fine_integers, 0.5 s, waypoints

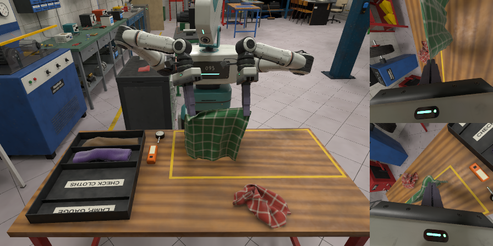R 518 -101 1090, 47 12 -87, -65 -62 -44, 2. L 525 112 1090, 50 0 -86, -86 0 -50, 2. Base. Camera 1299 -106 1535, -85 -2 -53, -1 100 -2
51801,-10070,109025,-25122,11536,-5580,173,52530,11238,109048,-19252,19218,-5176,197,0,0,0

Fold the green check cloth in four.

51801,-10092,109033,-25132,11551,-5594,256,52516,11244,109050,-19246,19227,-5181,40,-4,2,-1
